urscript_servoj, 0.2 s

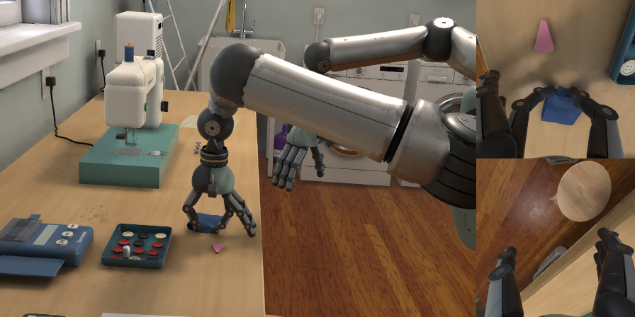R joints 111 13 -117 76 -74 25 61, 613 -96 75, 0 0 -100, 0 100 0, 126, tips 0 -75 145, 23 74 147, 0 74 147, -23 74 147. L joints 106 26 -119 79 -71 19 5, 614 204 18, -1 -1 -100, 73 68 -1, 20, tips 0 29 145, 23 -90 139, 0 -8 146, -23 -90 139. Torso joints 573. Camera -251 1005 556, 67 -68 -30, -69 -72 7
servoj([1.9350, 0.2279, -2.0368, 1.3184, -1.2916, 0.4342, 1.0693]) # right
rq_move(0) # right
set_thumb([0.000, -0.075, 0.145]) # right
set_index([0.023, 0.074, 0.147]) # right
set_middle([0.000, 0.074, 0.147]) # right
set_ring([-0.023, 0.074, 0.147]) # right
servoj([1.8527, 0.4620, -2.0774, 1.3866, -1.2381, 0.3272, 0.0909]) # left
rq_move(215) # left
set_thumb([0.000, 0.029, 0.145]) # left
set_index([0.023, -0.090, 0.139]) # left
set_middle([0.000, -0.008, 0.146]) # left
set_ring([-0.023, -0.090, 0.139]) # left
set_torso([0.573])

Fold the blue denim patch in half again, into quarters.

servoj([1.9348, 0.2271, -2.0374, 1.3163, -1.2919, 0.4353, 1.0681]) # right
servoj([1.8479, 0.4612, -2.0798, 1.3822, -1.2361, 0.3300, 0.0873]) # left
rq_move(214) # left
set_thumb([0.000, 0.030, 0.146]) # left
set_index([0.023, -0.089, 0.139]) # left
set_ring([-0.023, -0.089, 0.139]) # left
